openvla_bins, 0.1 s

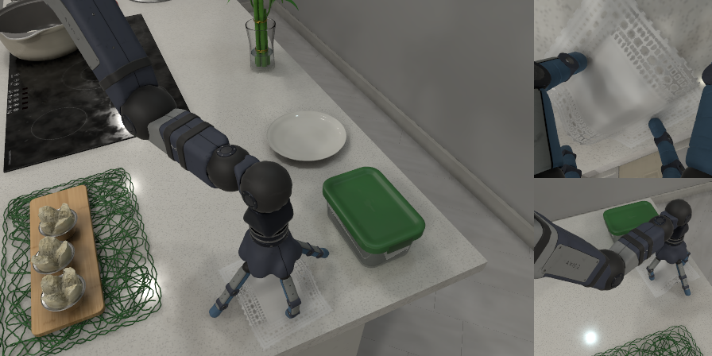R 10 191 751, 4 71 70, 50 59 -63, 103, tips 0 -59 146, 113 0 131, 0 59 146, -113 0 131. Base. Camera 1587, -4 -71 -70

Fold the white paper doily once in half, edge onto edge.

128 128 128 128 128 128 146 128 129 128 128 128 128 128 126 128 128 128 128 128 128 128
